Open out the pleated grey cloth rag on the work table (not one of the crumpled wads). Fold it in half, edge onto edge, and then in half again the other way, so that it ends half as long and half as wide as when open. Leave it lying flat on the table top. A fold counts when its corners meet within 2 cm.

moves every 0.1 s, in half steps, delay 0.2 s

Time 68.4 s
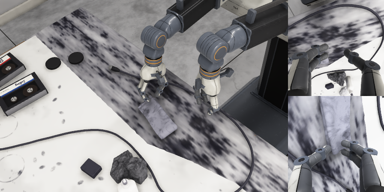C551 R477745450486598485411481458027t500477645i512521646m488522646e503685477 L523724418497600494536496407034t500526646i512475646m488475647e545666435

R502506502
R502504502
hold
R502498502
hold
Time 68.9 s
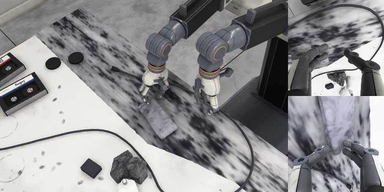C551 R477747449483598492411481458029t500476646i512522646m488523646e505687473 L523724418497600494536496407034t500526646i512475646m488475647e545666435

hold
hold
R500496502
hold
hold
R500498502
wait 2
R498508498500488502500
R495518495500480502500
R495522497498484500500 L500498502
R500518500
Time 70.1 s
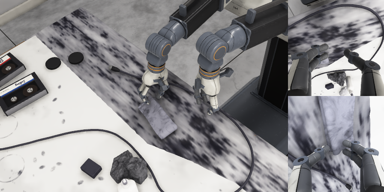C551 R477748449483598491414481453029t500476646i512522646m488523646e504689473 L523724418497600494536496407034t500526646i512475646m488475647e545666435

R502510502
R502504502
hold
hold
hold
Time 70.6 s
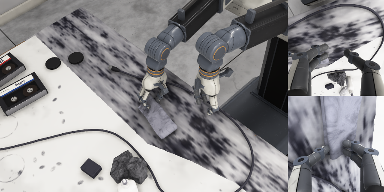C551 R476752449484598490416481449029t500476646i512522646m488523646e503692474 L522724418497600494536496407034t500526646i512475646m488475647e545666436

Rt500505500i500496500m500496500
hold
Rt500505500i500496500m500495500
Rt500505500i500496500m500495500
Rt500505500i500496500m500495500
Rt500505500i500496500m500495500
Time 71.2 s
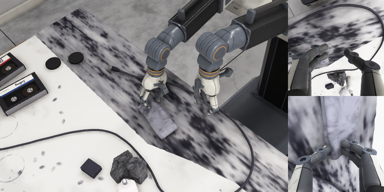C551 R476752449484598490416481449019t500482646i512518646m488518646e503692474 L522724418497600494536496407034t500526646i512475646m488475647e545666436

Rt500505500i500496500m500495500
Rt500505500i500496500m500495500
Rt500505500i500496500m500495500
Rt500505500i500495500m500495500
Rt500505500i500495500m500495500
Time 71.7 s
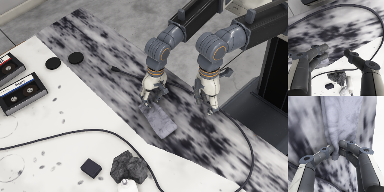C551 R476752449484598490416481449006t500489646i512513646m488511647e503692474 L522724418497600494536496407034t500526646i512475646m488475647e545666436

Rt500506500i500495500m500495500
Rt500506500i500495500m500494500
Rt500503499i500494500m500493499
Rt500502498i500493499m500492498
Ri500492499m500496498
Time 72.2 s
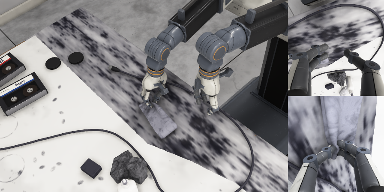C551 R476752449484598490416481449001t500491648i512509648m488509648e503692474 L522724418497600494536496407034t500526646i512475646m488475647e545666436

Rt500506497i500496498m500496498
Rt500510496i500495497m500494497
Rt500512496i500494497m500493497
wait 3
R502490502
R502484502
R505484505m500492497
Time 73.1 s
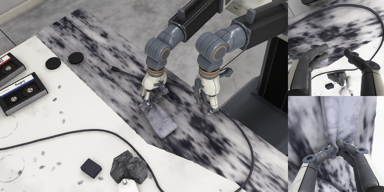C551 R476752449484598490416481449000t500491647i512508648m488507648e503691474 L522724418497600494536496407034t500526646i512475646m488475647e545666436

R508490508
R508498506
R505504505
hold
R502500502
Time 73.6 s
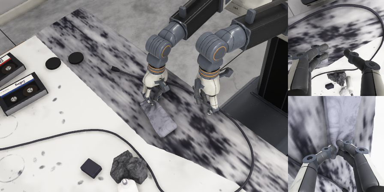C551 R477750450484598490416481449000t500491647i512508648m488508648e505690475 L522724418497600494536496407034t500526646i512475646m488475647e545666436

hold
hold
R505496503t500508496i500495497m500494497
R507496505t500498498i500504499m500504499
R508494506t500487499i500514499m500514499
R510494506t500483499i500517499m500517499
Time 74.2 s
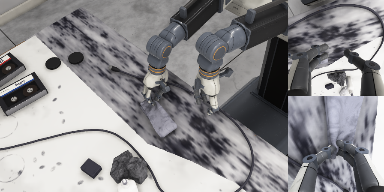C551 R478751450484598490416481449001t500490647i512508647m488508647e505690475 L522724418497600494536496407034t500526646i512475646m488475647e545666436

R510492506t500485500i500515500m500515500
R510488506i500508500m500508500
R510478506t500497500
R510466506502500500500
R509448512503500495500
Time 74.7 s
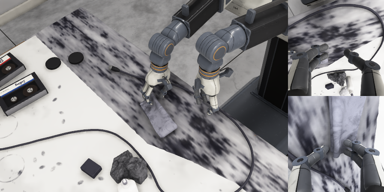C551 R480749452484598490416481449034t500473646i512525647m488525647e507689477 L522724418497600494536496407034t500526646i512475646m488475647e545666436

R511434522506500490500
R516424546506500488500
R523426565508500488500
R523438573508500488500
R519454567508500488500
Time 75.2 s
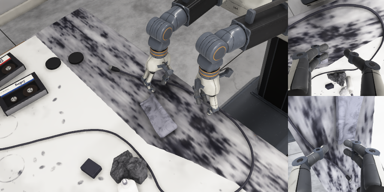C551 R484733460491599494415489449035t500473646i512525647m488525647e507675482 L522724418497600494536496407034t500526646i512475646m488475647e545666436

R517468556508500488500
R512476542508500488500
R508486525
hold
hold
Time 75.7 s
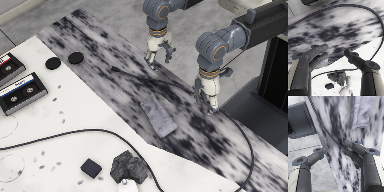C551 R487725473500600500414500448035t500473646i512525647m488525647e506668490 L522724418497600494536496407034t500526646i512475646m488475647e545666435

hold
hold
hold
hold
hold
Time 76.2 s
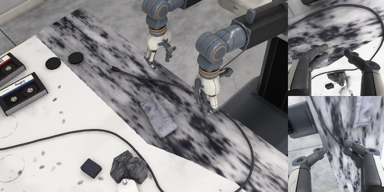C551 R487725473500600500414500448035t500473646i512525647m488525647e506668490 L522724418497600494536496407034t500526646i512475646m488475647e545666436

hold
hold
hold
hold
hold
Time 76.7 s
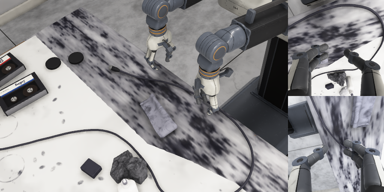C551 R487725473500600500414500448035t500473646i512525647m488525647e506668490 L522724418497600494536496407034t500526646i512475646m488475647e545666436

done
